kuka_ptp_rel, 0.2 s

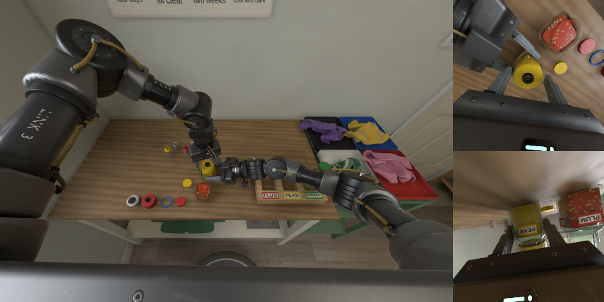R joints 47 22 -81 87 -21 -1 46, 504 76 47, 17 88 -44, -98 19 -1, 58. L joints 103 3 -132 96 -48 9 -158, 505 88 103, 0 0 -100, -35 94 0, 67. Torso joints 790. Base. Camera 126 2 679, 62 1 -79, 2 -100 0

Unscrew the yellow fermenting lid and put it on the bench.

R: PTP_REL {A1 0.01, A2 -0.06, A3 -0.01, A4 -0.04, A5 -0.02, A6 -0.04, A7 0.01}
R: GRIP(44.6)
L: PTP_REL {A1 -0.78, A2 -0.07, A3 -0.31, A4 -0.58, A5 0.27, A6 -0.41, A7 -0.38}
